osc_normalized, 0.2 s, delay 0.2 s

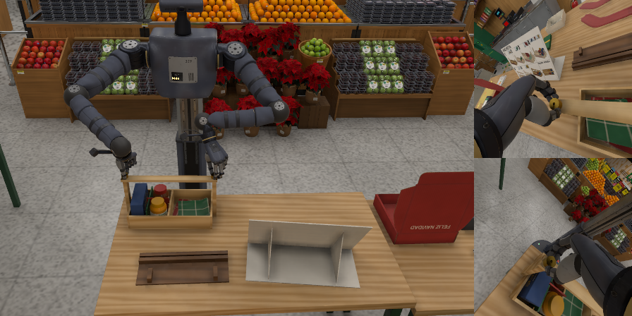R 455 -223 221, 0 0 -100, -99 -17 0, 18, tips 15 31 124, 24 64 125, 5 64 124, -9 40 61, -20 39 55. L 449 143 220, 0 0 -100, -83 -55 0, 19, tips 15 -30 123, 23 -64 125, 6 -64 125, -9 -40 63, -21 -39 57. Base. Camera 1832 193 1231, -83 3 -56, 1 100 2

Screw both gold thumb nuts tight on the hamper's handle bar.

[-0.001, 0.001, 0.000, -0.002, 0.001, -0.590, 0.93, -0.006, -0.032, 0.025, 0.003, 0.020, 0.010, 0.003, 0.022, 0.015, -0.005, 0.005, -0.009, 0.000, 0.000, 0.000, 0.003, -0.004, -0.006, -0.007, 0.009, -0.590, 0.92, 0.000, 0.020, 0.010, 0.000, -0.009, 0.003, 0.001, -0.016, 0.007, -0.003, 0.000, -0.008, -0.003, 0.001, -0.009, 0.000, 0.000, 0.000]
